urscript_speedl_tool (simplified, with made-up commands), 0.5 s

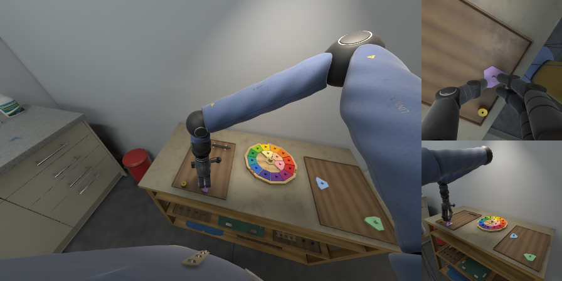R -37 646 369, 0 100 -1, 16 -1 -99, 17, tips 0 -20 177, 15 19 178, -15 19 179. Base. Camera 712, 0 70 71, 100 0 0

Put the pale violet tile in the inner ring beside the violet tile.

speedl(in_tool([0.000, 0.004, 0.016, 0.00, 0.00, 0.00]), a=5)
rq_move(226)
set_thumb([0.000, 0.000, 0.000])
set_index([0.000, 0.000, 0.000])
set_middle([0.000, 0.000, 0.000])
set_base([0.000, 0.000, 0.000])
